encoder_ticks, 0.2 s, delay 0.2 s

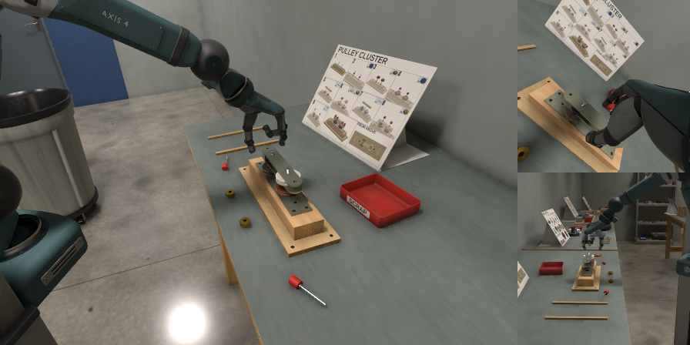R joints 58 13 108 21 0, 367 -455 160, 0 0 -100, 54 -84 0, 39, tips 15 10 124, 15 84 125, 6 43 74. Torso joints 580. Base. Camera -323 -593 505, 84 20 -51, 19 -98 -7
2703,2201,3282,2291,2046,39,15,10,124,15,84,125,6,43,74,580,0,0,2048

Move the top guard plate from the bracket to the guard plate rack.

2720,2240,3228,2305,2046,39,15,9,124,15,84,125,6,43,74,580,0,0,2048
